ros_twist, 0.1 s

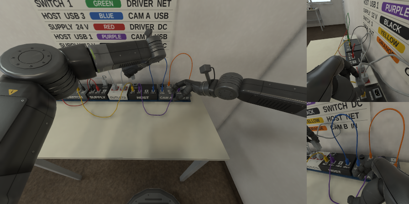R 552 -105 136, 0 71 -70, 100 -1 0, 47, tips 15 16 124, 24 78 125, 7 78 125, -10 41 65, -22 39 59. L 670 113 196, 57 7 -82, 7 -100 -4, 7, tips 17 -35 124, 15 -68 125, 7 -45 63, -10 -43 56, -22 -42 51. Base. Head 0 35. Camera 164 -1 467, 71 0 -70, 0 -100 0

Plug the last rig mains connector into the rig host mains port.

right_twist: {linear: {x: 0.035, y: -0.038, z: -0.015}, angular: {x: -0.09, y: 0.00, z: 0.00}}
right_gripper: {position: 0.047}
right_thumb: {thumb_x: 0.000, thumb_y: 0.000, thumb_z: 0.000}
right_index: {index_x: 0.000, index_y: 0.000, index_z: 0.000}
right_middle: {middle_x: 0.000, middle_y: 0.000, middle_z: 0.000}
right_ring: {ring_x: 0.000, ring_y: 0.000, ring_z: 0.000}
right_little: {little_x: 0.000, little_y: 0.000, little_z: 0.000}
left_twist: {linear: {x: 0.178, y: -0.001, z: -0.035}, angular: {x: 0.00, y: 0.00, z: 0.00}}
left_gripper: {position: 0.000}
left_thumb: {thumb_x: 0.000, thumb_y: 0.000, thumb_z: 0.000}
left_index: {index_x: 0.000, index_y: 0.000, index_z: 0.000}
left_middle: {middle_x: 0.000, middle_y: 0.000, middle_z: 0.000}
left_ring: {ring_x: 0.000, ring_y: 0.000, ring_z: 0.000}
left_little: {little_x: 0.000, little_y: 0.000, little_z: 0.000}
cmd_vel: {linear: {x: 0.000, y: 0.000}, angular: {z: 0.00}}
head: {pan: 0.00, tilt: 0.00}
